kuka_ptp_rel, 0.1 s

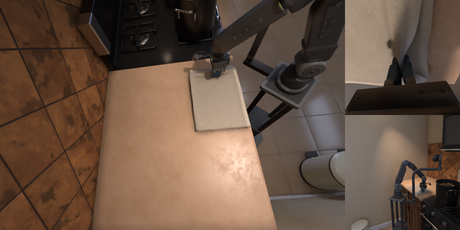R joints 55 16 121 14 46 -20, 182 -288 33, 13 13 -98, -70 -69 -18, 8. Camera 629 -67 704, -21 -33 -92, -66 74 -12

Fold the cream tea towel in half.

PTP_REL {A1 -0.32, A2 -1.15, A3 -0.27, A4 -0.29, A5 1.32, A6 0.76}
GRIP(4.8)
